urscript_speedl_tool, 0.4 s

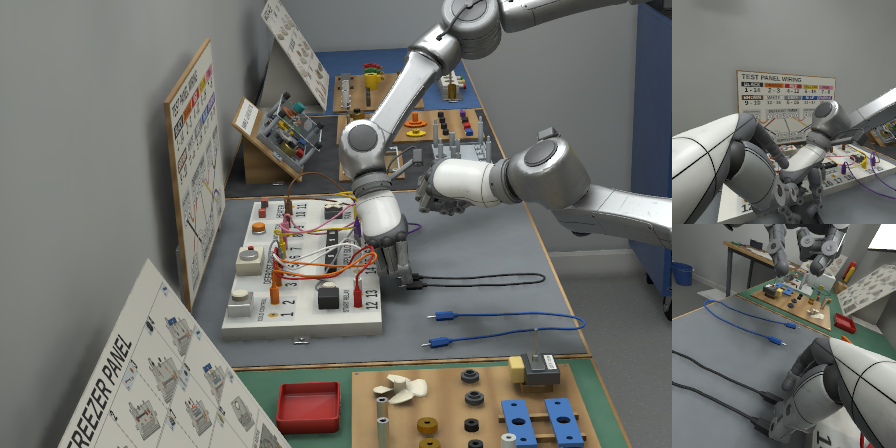R 79 714 1682, 25 97 0, -3 1 -100, 7, tips 17 34 122, 18 68 124, 7 47 80, -11 43 71. L 128 566 1618, -23 69 68, 93 36 -5, 11, tips 15 -32 134, 17 -71 135, 7 -47 80, -11 -43 71. Base. Camera 734, -2 34 94, 100 5 0

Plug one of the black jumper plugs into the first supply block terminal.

speedl(in_tool([-0.007, 0.014, 0.027, 0.00, 0.00, 0.00]), a=5) # right
rq_move(251) # right
set_thumb([0.000, 0.007, -0.003]) # right
set_index([0.000, -0.005, -0.003]) # right
set_middle([0.000, 0.000, -0.003]) # right
set_ring([0.000, 0.000, 0.000]) # right
speedl(in_tool([-0.001, 0.000, -0.001, 0.00, 0.00, 0.00]), a=5) # left
rq_move(228) # left
set_thumb([0.000, 0.000, 0.000]) # left
set_index([0.000, 0.000, 0.000]) # left
set_middle([0.000, 0.000, 0.000]) # left
set_ring([0.000, 0.000, 0.000]) # left
set_base([0.000, 0.000, 0.000])
